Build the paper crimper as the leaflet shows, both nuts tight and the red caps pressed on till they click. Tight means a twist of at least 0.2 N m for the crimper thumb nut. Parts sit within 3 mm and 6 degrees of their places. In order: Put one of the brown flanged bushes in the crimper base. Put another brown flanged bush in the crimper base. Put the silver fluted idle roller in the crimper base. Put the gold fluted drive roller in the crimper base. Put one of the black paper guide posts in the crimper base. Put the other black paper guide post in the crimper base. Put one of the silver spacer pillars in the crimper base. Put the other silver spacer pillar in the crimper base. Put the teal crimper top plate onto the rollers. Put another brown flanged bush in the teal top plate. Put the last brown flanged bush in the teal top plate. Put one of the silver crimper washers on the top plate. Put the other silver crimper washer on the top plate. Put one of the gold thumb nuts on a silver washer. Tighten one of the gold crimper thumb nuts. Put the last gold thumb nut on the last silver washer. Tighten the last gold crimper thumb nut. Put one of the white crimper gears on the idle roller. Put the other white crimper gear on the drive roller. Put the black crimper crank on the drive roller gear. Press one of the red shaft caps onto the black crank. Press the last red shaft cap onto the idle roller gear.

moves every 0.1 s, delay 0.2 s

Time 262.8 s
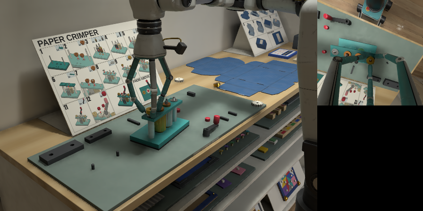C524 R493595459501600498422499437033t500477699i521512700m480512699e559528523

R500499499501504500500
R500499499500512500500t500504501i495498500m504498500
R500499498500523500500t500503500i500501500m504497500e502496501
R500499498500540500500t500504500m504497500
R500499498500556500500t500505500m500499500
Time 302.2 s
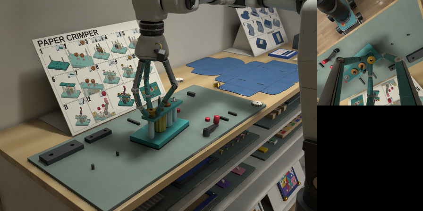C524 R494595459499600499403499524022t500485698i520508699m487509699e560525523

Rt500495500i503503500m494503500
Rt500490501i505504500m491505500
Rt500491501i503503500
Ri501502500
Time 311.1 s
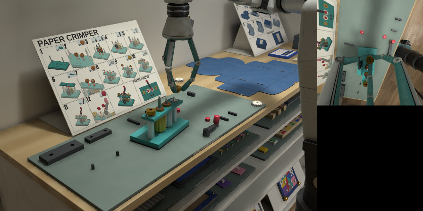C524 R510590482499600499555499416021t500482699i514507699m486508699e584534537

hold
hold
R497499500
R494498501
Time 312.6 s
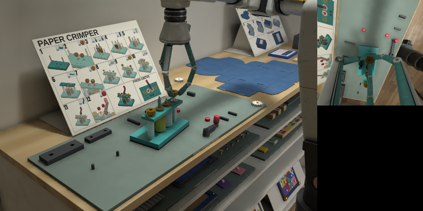C524 R508592482499600498555499416021t500482699i514507699m486508699e583535536

R501501498
R500501498
R501501498
R501501498
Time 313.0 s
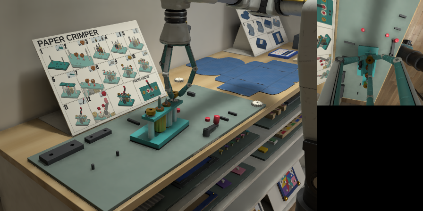C524 R508593482499600498555499416021t500482699i514507699m486508699e584535536

R501501498
R500501498
R501501498t500511497i489491496m511492496
R501501498t500507498i494494497m507495497
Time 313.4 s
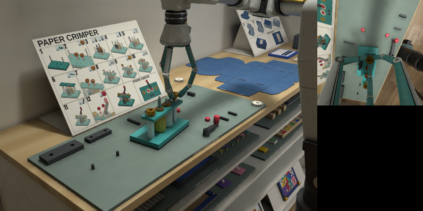C524 R509593482499600498555499416021t500482699i514507699m486508699e584535536

R501501498
Rt500508498i493494497m508495497
Rt500510497i492494497m510494497
Rt500512496i490493496m511494496
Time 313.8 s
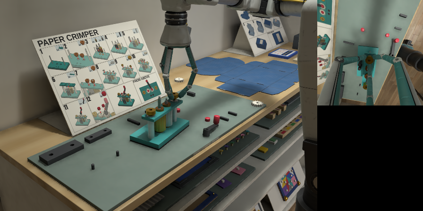C524 R509594482499600498555499416021t500481699i514507699m486507699e584536536

Rm512493496
Rt500511497i490492496
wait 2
R501500498500507500500t500515495i486490494m515490494
R501500498500517500500t500516495i485489494m516490494
R501500498500536500500
R501500498500553500500
R502500498500565500500
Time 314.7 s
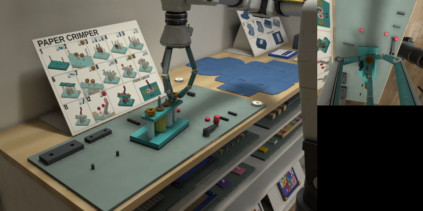C524 R508594482498600499540499408020t500482699i514506699m486507698e584536537

R502500498500570500500
R502500498500572500500t500515495m516489493e502497501
R501500498500572500500
R501500498500572500500
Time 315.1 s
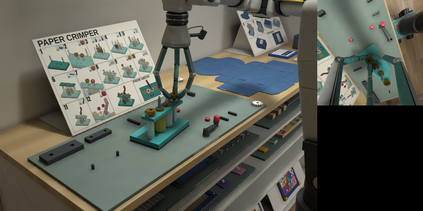C524 R509594483497600500467499406020t500482699i513507699m485508699e584536537

R501500498499572500500m518488493
R502500498499572500500
R502500498499572500500e500496500
R502500497500572500500
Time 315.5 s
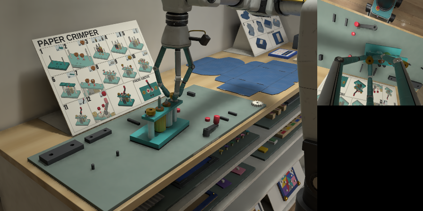C524 R509594484498600502409499459020t500483698i513508699m485509699e583535536

R502499497500572499500
R502499497500572499500i485487493m517486492
R501499497500572500500
R501500497500572500500
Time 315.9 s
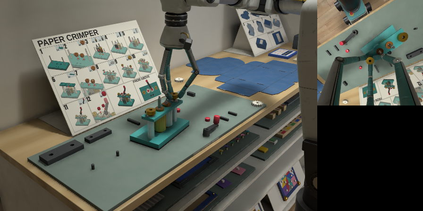C524 R510594483500600502407499538020t500484698i514508699m486510699e582533536

R501500497500573500500
R501500497500573500500e500497500
R501500497500569500500
R501499497500549500500
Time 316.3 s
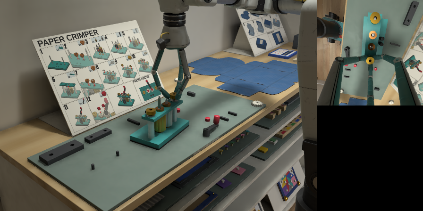C524 R510594483501600502464499593020t500484698i515508699m487510698e581533536

R501499497500528500500i483488493m515484493
hold
hold
hold
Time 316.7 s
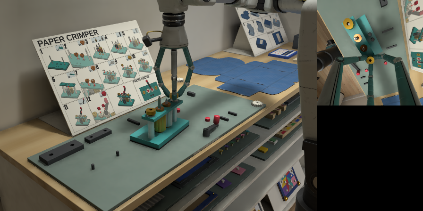C524 R510594482502600502506498600020t500484698i515508699m487510698e581532536

hold
R500499498500500500500
hold
Ri482489493m514483493
hold
